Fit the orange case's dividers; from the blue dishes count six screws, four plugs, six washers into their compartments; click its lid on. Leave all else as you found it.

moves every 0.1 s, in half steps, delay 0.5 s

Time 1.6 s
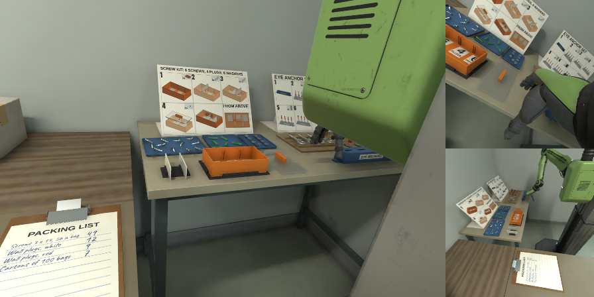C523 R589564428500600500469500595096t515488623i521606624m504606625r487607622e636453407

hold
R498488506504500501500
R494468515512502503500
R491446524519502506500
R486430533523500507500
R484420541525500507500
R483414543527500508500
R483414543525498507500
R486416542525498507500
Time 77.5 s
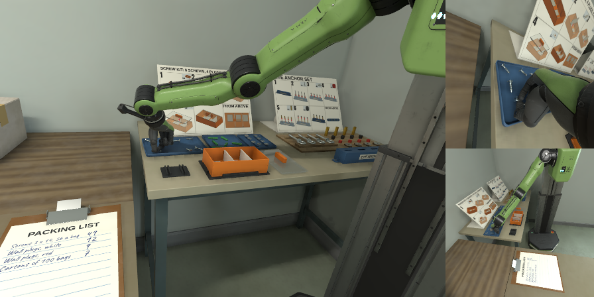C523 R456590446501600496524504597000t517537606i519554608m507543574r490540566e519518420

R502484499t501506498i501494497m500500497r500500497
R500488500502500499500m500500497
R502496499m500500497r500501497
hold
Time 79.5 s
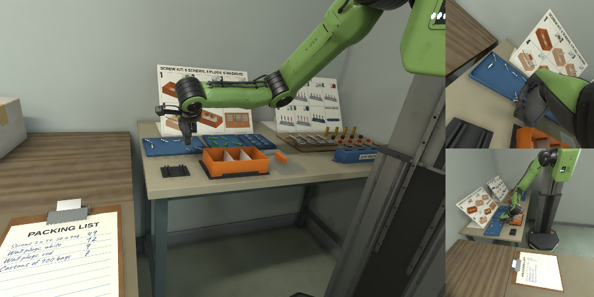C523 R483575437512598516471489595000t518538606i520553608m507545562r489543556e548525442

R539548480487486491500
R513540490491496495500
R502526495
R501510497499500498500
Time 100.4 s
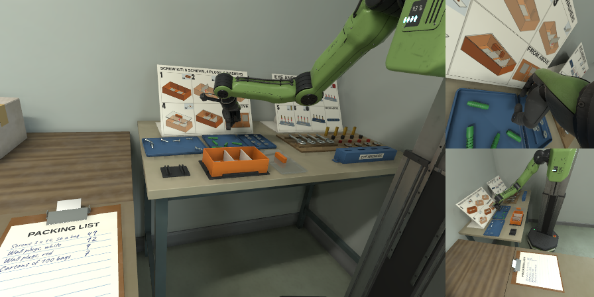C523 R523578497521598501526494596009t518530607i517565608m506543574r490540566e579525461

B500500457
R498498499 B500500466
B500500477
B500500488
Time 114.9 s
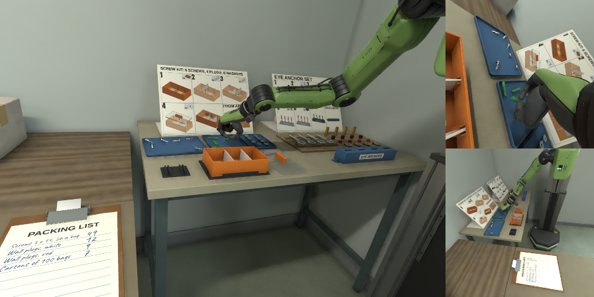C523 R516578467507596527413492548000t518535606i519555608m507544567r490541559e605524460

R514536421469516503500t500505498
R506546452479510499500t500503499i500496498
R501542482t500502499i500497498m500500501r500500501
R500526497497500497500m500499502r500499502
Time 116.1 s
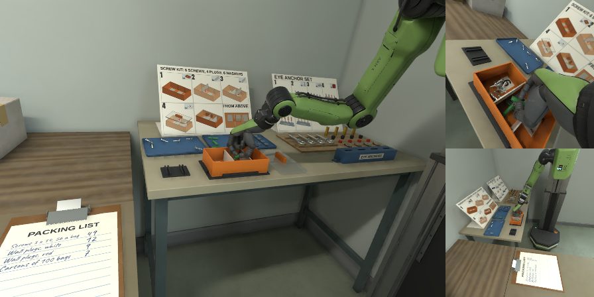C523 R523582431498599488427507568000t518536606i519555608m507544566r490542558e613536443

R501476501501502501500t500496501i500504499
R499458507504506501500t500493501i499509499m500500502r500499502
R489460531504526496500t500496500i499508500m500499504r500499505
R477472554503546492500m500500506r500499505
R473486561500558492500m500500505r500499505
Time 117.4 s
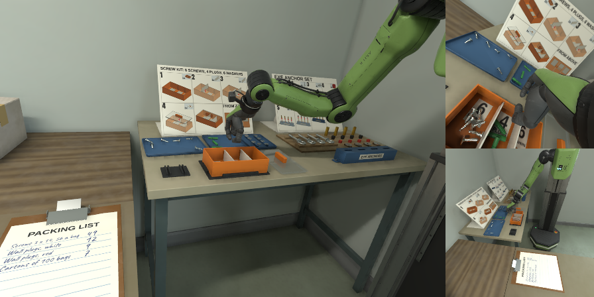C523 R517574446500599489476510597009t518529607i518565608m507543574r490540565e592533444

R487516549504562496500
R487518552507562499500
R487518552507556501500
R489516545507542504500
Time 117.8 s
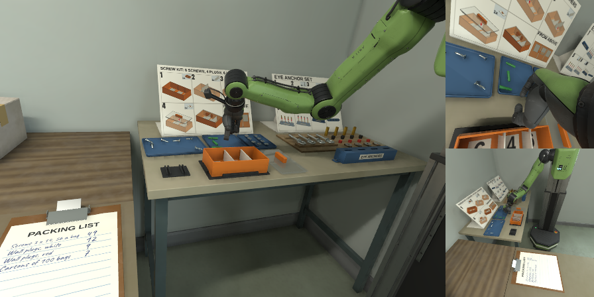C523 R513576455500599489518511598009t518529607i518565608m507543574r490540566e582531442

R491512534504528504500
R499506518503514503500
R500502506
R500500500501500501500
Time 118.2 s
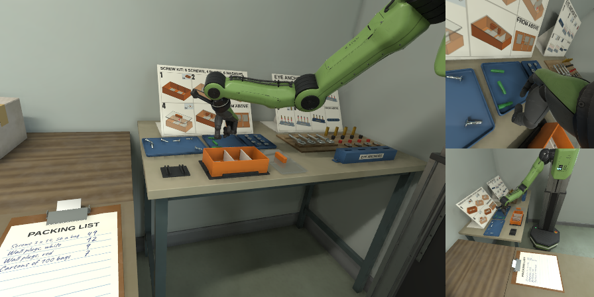C523 R509580467498600493564507577009t518529607i518565608m507543574r490540566e564522439

hold
hold
hold
R490510510500502506500
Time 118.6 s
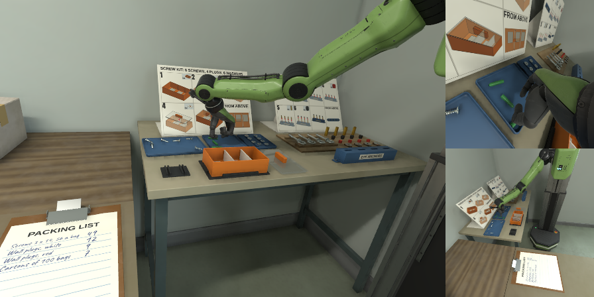C523 R507583472495600496576506564009t518529607i518565608m507543574r490540566e559518439

R482522518499502510500
R482528518499500510500
R489528511500500508500
R496524504500500506500
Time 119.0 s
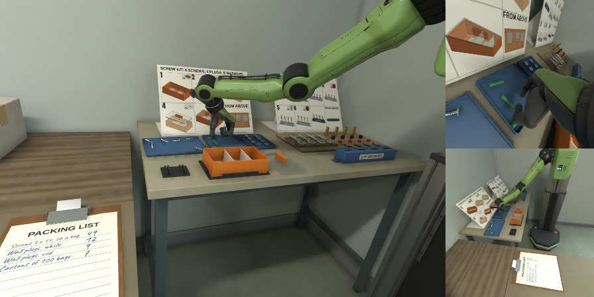C523 R507583473494600496576507564009t518529607i518565608m507543574r490540566e560519439

R497516500501498504500
R499508499500498503500
hold
hold
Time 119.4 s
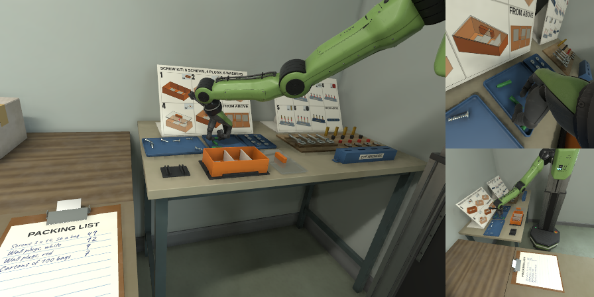C523 R504587476489599496576511564009t518529607i518565608m507543574r490540566e557516438

Rt500504500i500496500
Rt500505500i500495500
R500502500
Ri501495501
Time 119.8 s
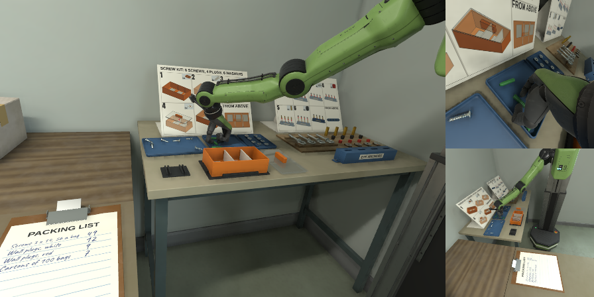C523 R503590476486599496576513564009t518529607i518564608m507543574r490540566e556516438

hold
Rt500501500i501496501
Rt500502500i500495500
Rt500503500i500495500
Rt500500499i500499499
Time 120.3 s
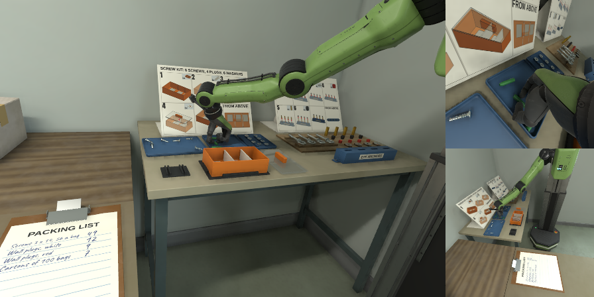C523 R503590476486599496575513564002t518534607i518560607m507543574r490540566e556516438

R500502500t501503497i501498498m500500498r500500498
Rm500500497r500500497
Rt501504498i501496499
Rt500505498m500500497r500500497
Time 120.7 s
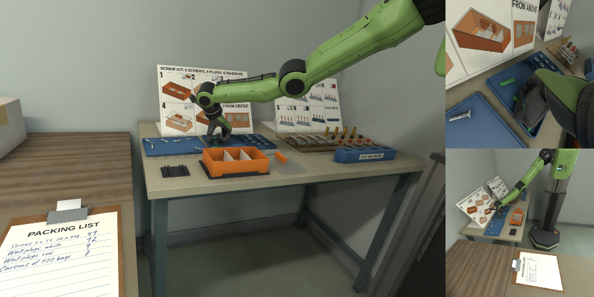C523 R503590476486599496575513564000t517535607i519555608m507543574r490540566e556516438

Ri500495498m500500497r500500497
Rt500507497i500495497m500500497
R500498500t501507497i501494497m500500497r500500497
R501484496500498497500
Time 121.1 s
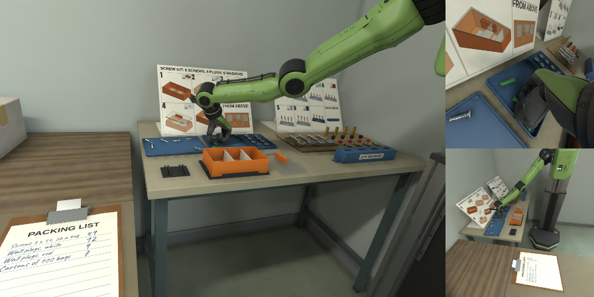C523 R503590476486599496575513564000t518535606i519554607m507543572r490540564e556516438

R504468490501494493500i501494497m500500497r500501497
R510458473497478489500
R520458455494460486500m500500497
R523466446494448489500m500501498r500501499
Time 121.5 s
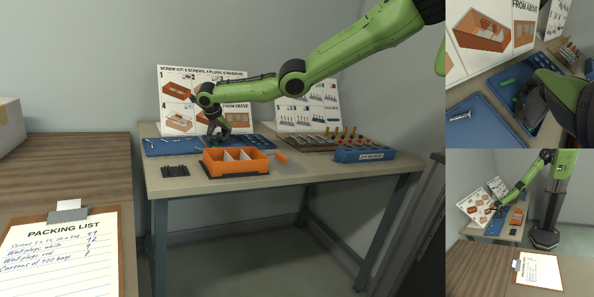C523 R503590476486599496575513564000t517535606i519554608m507543569r490540561e556516438

R521476445494442494500
R518482448496440499500
R517488452496440501500m500501499r500501499
R517490452497440503500
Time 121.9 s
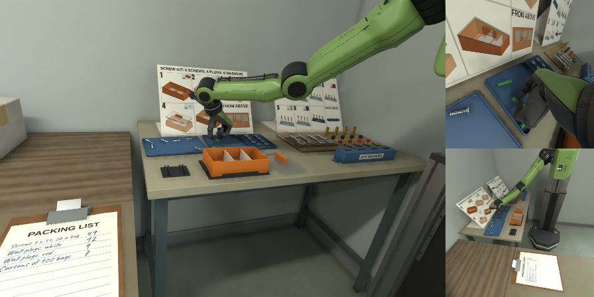C523 R504585474491599495571510570000t517535606i519554608m507543565r490541558e560519439

R517492452499440504500
R518492451499442504500
R520494449500442506500
R521496448500442506500
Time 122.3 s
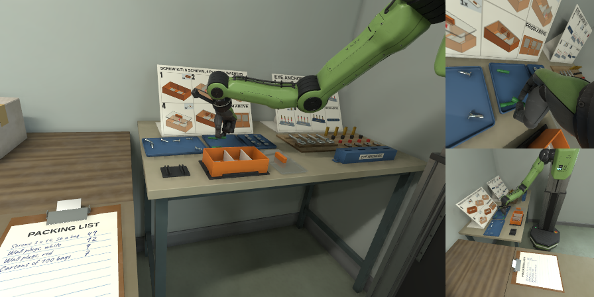C523 R509579463499599490539510592000t517535606i519554608m507544563r490542557e573527441

R523496446501442507500
R524498442500442508500
R527502439500442508500
R527510436499446510500
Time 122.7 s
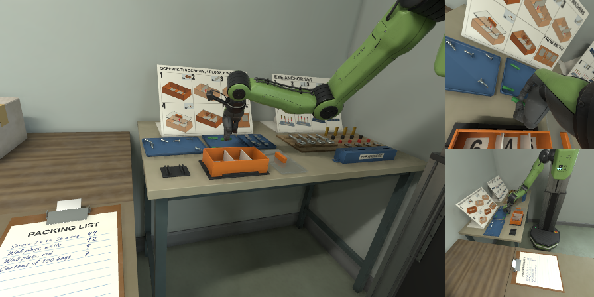C523 R514576452502599490490511599000t517535606i519554608m507545563r490543556e590533444

R524520439497452508500
R516530456494470506500
R507534479494486503500
R501524493
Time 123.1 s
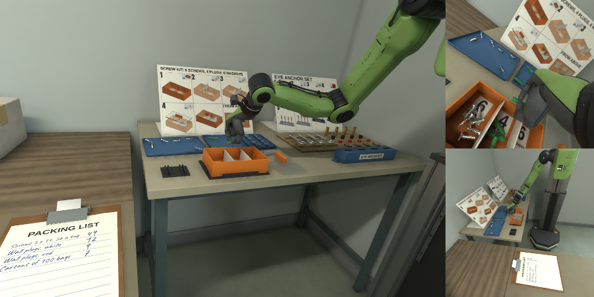C523 R519575443501600491454508588000t517535606i519554608m507545563r490543556e600534445

hold
hold
hold
R499498499t501503498i501497498
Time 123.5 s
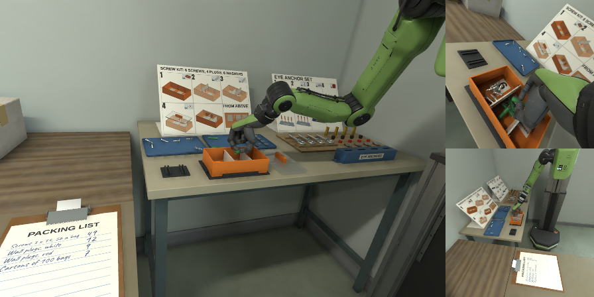C523 R523580431498599489427506568000t517535606i519554608m507545563r490543556e613536444

R497496500t500501500i500499500
Rt500498500i500502500
R500494500t500497500i500503500
R503486503501500501500t500496500i499504500
R506476514506500503500t500496500i499506500m500499504r500499503
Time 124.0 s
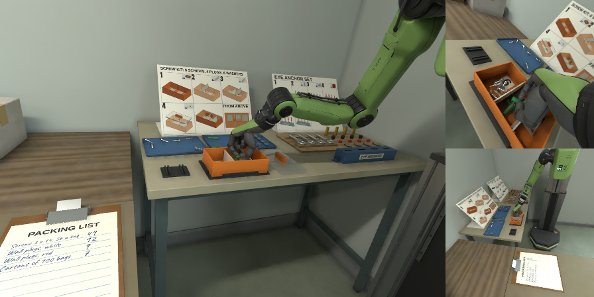C523 R523582431498599488426507567000t517535606i519554608m507545563r490543556e613536443

R516476541513498501500t499491502i498511500m500499506r500499505
R527482569518496501500t500495501r500499505
R534490585521492501500t500497500m499500506r500499506
R537496591521490501500m499500505r500499505
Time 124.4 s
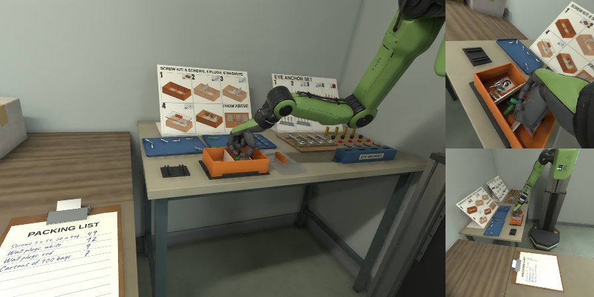C523 R523581431498599488426506567002t518533606i519556608m507545563r490543556e613536443

R535504595521488499500m500499505r500499504
R535508598520488497500
R535508595518486493500m500500502
R537506593517484492500r500500501
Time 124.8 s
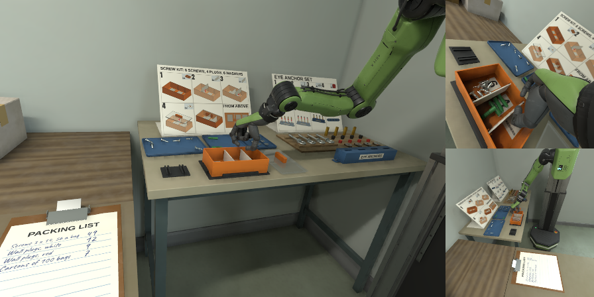C523 R527576442496600498425498566014t517526608i517566608m507544568r490542561e615530452

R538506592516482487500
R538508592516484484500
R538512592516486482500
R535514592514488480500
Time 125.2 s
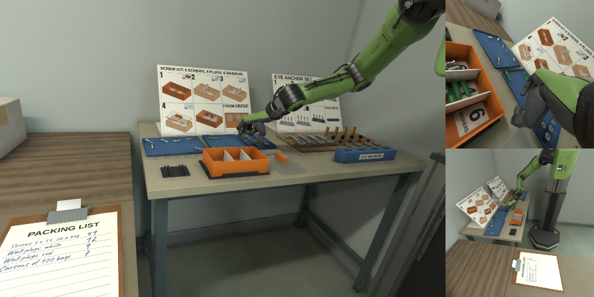C523 R535577462497599513419490558014t517526607i517568608m507543574r490540565e620511471

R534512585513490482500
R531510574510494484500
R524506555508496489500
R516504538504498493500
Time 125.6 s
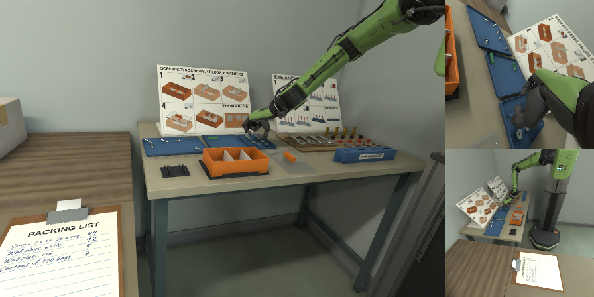C523 R544579485506596526411493545014t517526607i517568608m506544574r490540566e611482485

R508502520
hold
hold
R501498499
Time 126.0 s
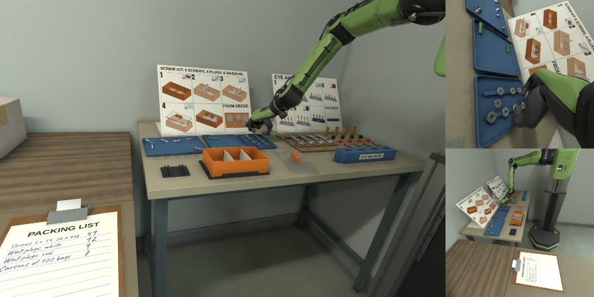C523 R550581501515593533408500540014t517526607i517568608m506544574r490540566e603473486

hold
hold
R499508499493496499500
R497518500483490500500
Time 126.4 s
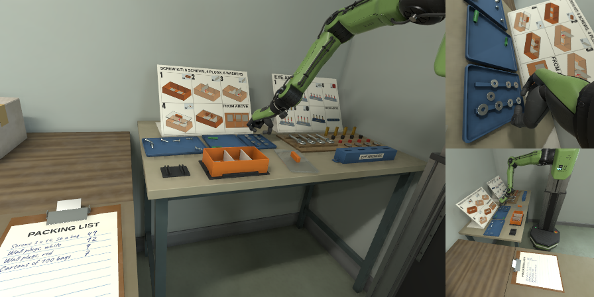C523 R551582504516593534408501540014t517526607i517568608m506544574r490540566e602473486

R499528501475488503500
R503530503472488506500
R504524501476494507500
R503518500483500508500
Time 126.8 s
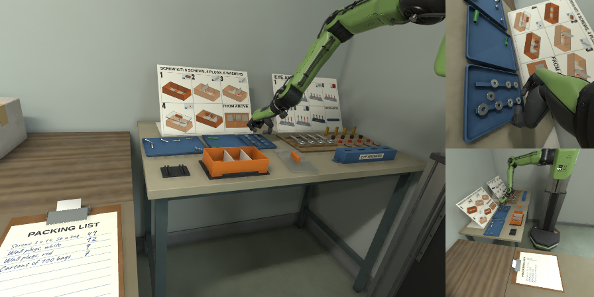C523 R551582503516593533408501540014t517526607i517568608m506544574r490540566e602472486

R501510499492502506500
hold
hold
Rt500504500i501495500
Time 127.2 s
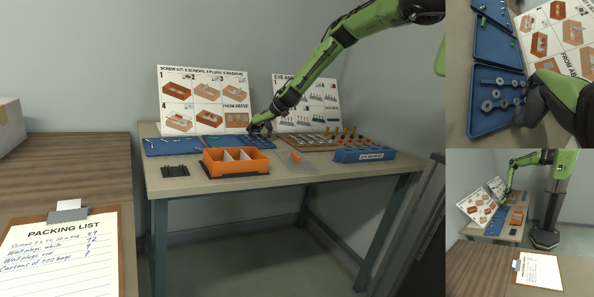C523 R551587503512598518405506532014t517526607i517568608m506544574r490540566e607476486

Rt500505500i501494500
hold
Ri500494500
Ri500494500
Rt500502499i500499499
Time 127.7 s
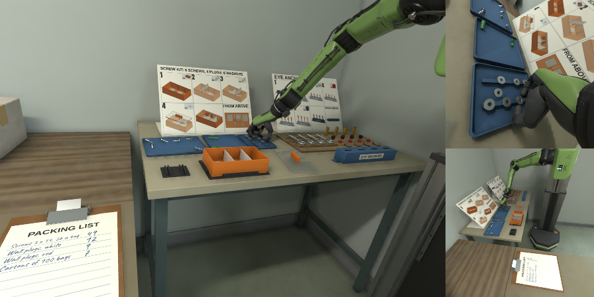C523 R551589503509599512405505532014t517526607i517568608m506544574r490540566e611480486

Rt500499499i500498498
Rt500501499m500500497r500500497
Ri501496499
Rt501502499m500500497r500500497
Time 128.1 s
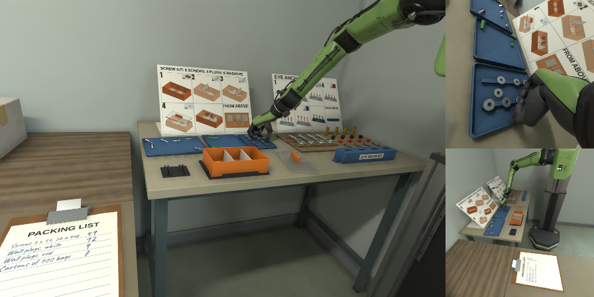C523 R551589503509599512405505532006t517531607i518561609m506544574r490540566e611480486

Rm500500497r500500497
Rm500500497
Rr500501498
R499498499t500502499i500496498
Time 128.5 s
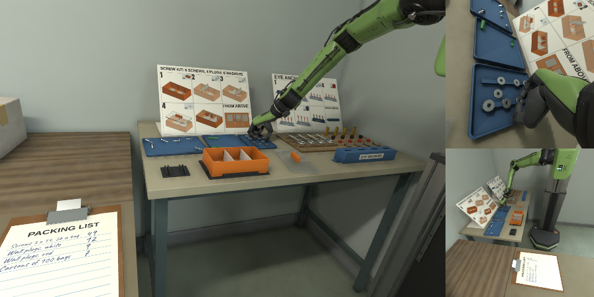C523 R551589503509599512405505532006t517530606i518560608m506544574r490540566e611480486

R497486497510502493500t500504498i500494497m500500498r500501498
R494474489521502490500i501494497m500500497r500501497
R486464466528502492500t500505498i501494498
R483458441530504499500m500500497r500501497
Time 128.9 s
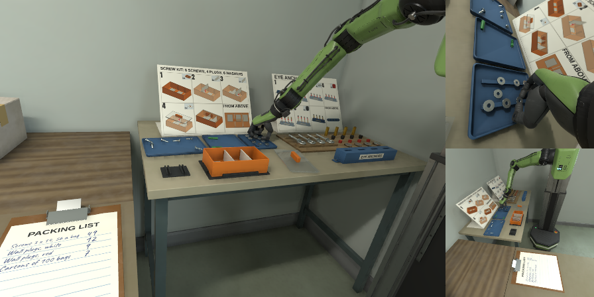C523 R551589503509599512405505532005t518531606i519559608m506544569r490540561e611480486

R483460421518512510500
R486468409506520517500
R487476405494526520500m500501498
R483480401489530520500
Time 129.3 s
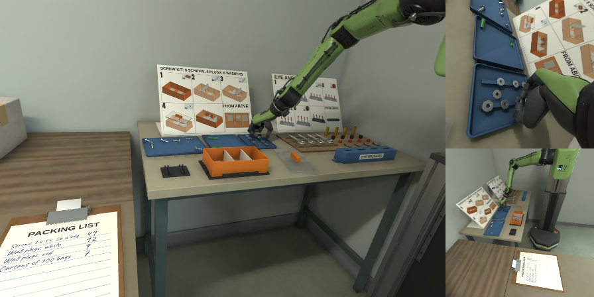C523 R551587503513597519406506533004t518532606i518558607m506544567r490542559e606475486

R480484401486534517500
R479486400483536511500
R477490401482536507500
R477492401479532501500
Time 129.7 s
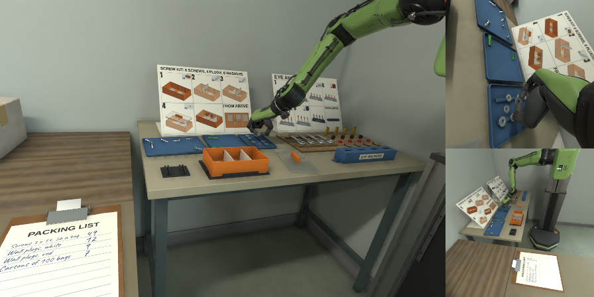C523 R547579488510594531409496541003t518532607i518557607m506544564r490543556e607478486

R479496402477528497500
R480500407476524493500
R482510411476518490500
R485518419477512491500
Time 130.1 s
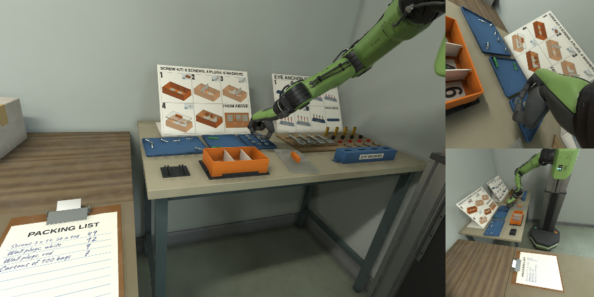C523 R543575467505598520422491563004t518532608i518557607m506545563r490543556e620503476

R492528449484506493500t500506495i500496499
R499530479492502494500
R501522496
hold
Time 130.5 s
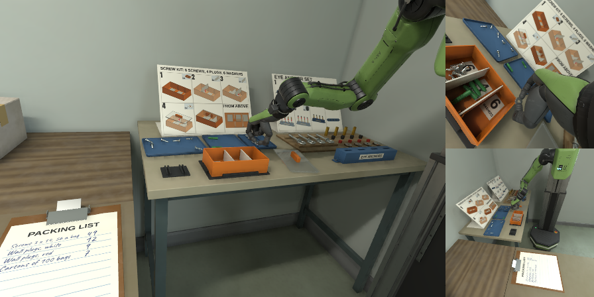C523 R539574445509600503438504578004t518532608i518557607m506545563r490543556e617527456

hold
hold
R500498500t500503498i500497499
R500496500t500500501i500499500
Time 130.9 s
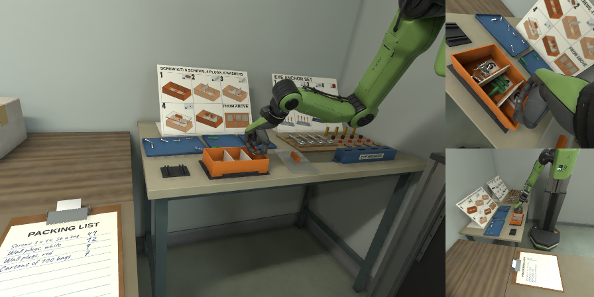C523 R537579434515598490443516580004t518532607i518558608m506545563r490543556e614536444

R500496500t500498500i500501500
R500494500501500501500t500497501i500503500
R501482510504500504500t500496500i499505500
R504470527510496504500t500494500i499509500m500499503r500499502
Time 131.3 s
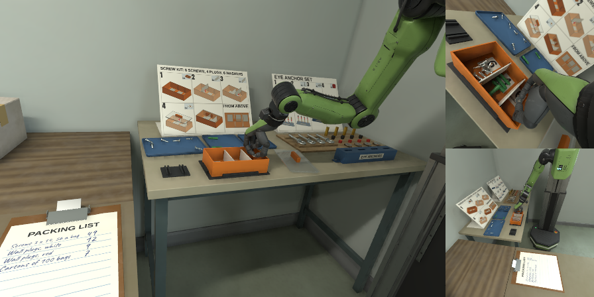C523 R537580433515598490443517580004t518533607i518559608m506545563r490543556e614536443

R507472555517488509500t499496499m500499507r500499505
R511484579523480511500i500504499m500499508r500499505
R514492588524474510500m500499507r500499506
R514496585523470506500m500500505r500499505
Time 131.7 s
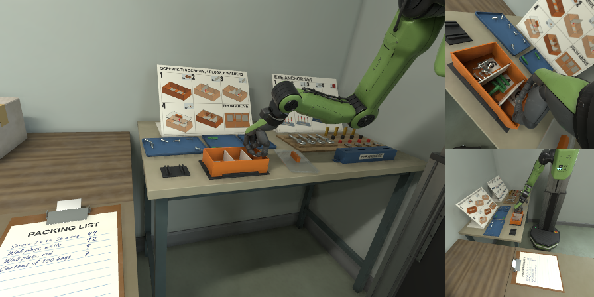C523 R537580434514598490443516580006t518531607i518560608m506545563r490543556e614536444

R510502578520468503500
R508504574518466499500
R508504568517466494500m500500501r500500501
R507504564514466492500
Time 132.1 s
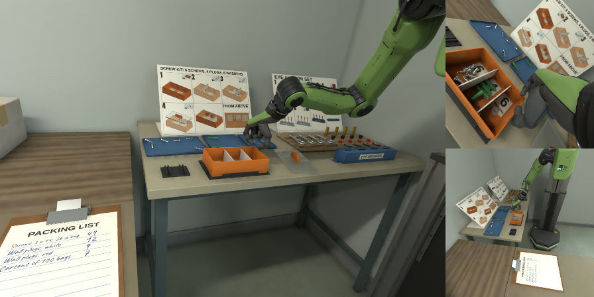C523 R538575445509600502436504577015t517525607i517568608m506543569r490542560e618527456

R504506558514466489500
R504506555513466487500
R500506554511468486500
R493504555510466484500
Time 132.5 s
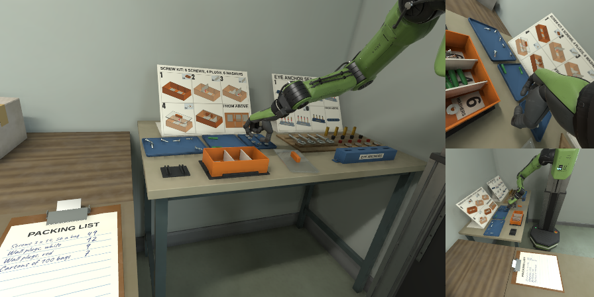C523 R541575462504598519420492559015t517525607i517568608m506543574r490541565e620507474

R483506559507466484500
R473508561501466484500
R470508561494470486500
R473508558487474487500
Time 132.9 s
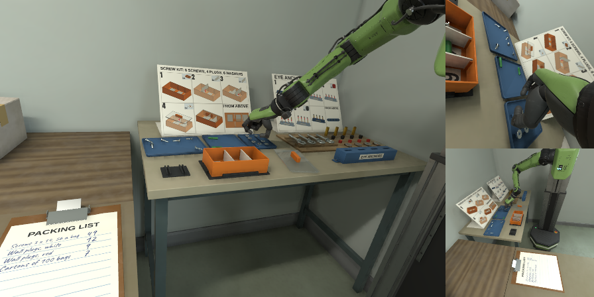C523 R542576476505595530407494537015t517525607i517568608m506543574r490541566e613487484

R486508554480480489500
R503506551476486490500
R523506545470492490500
R538504541467496490500
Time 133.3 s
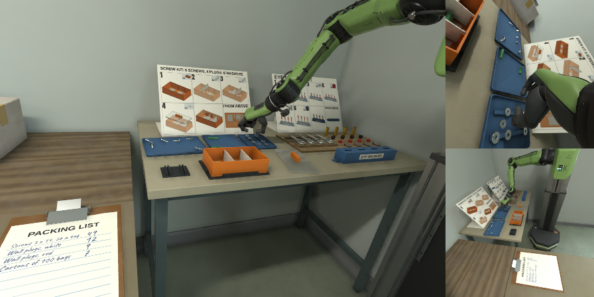C523 R538577488508593536401503513015t517525607i517568608m506543574r490541566e599472486

R554504542467504496500
R559504542472510503500
R544504538482514507500
R520502531493514510500
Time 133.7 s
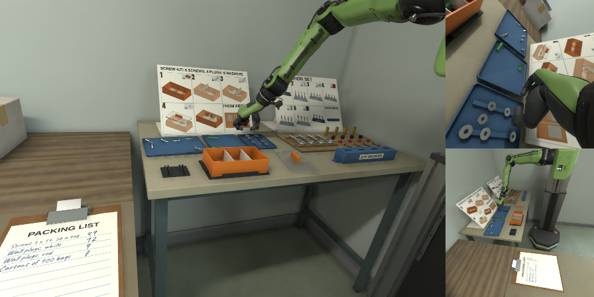C523 R536579501511597523401513495015t517525607i517568608m506543574r490541566e592467485

R503500517499510507500
hold
hold
hold
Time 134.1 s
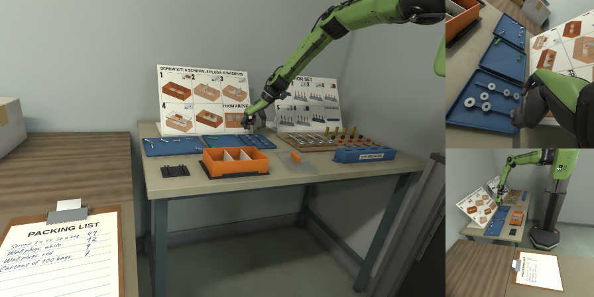C523 R547580509513599501401513496015t517525607i517568608m506543574r490541566e601472486

hold
hold
hold
hold
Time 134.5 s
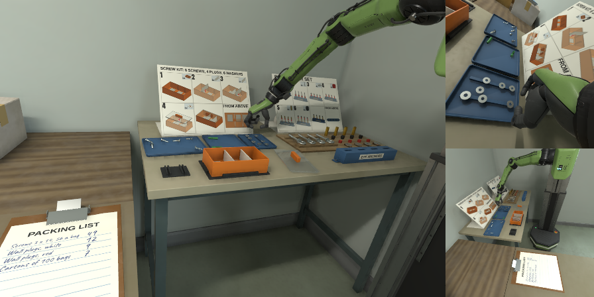C523 R548580512509600499400509501015t517525607i517568608m506543574r490541566e603474486

hold
R500514494506504506500
R500528489513510510500
R504534487514514511500
R504532490513514510500
R504526493507512507500
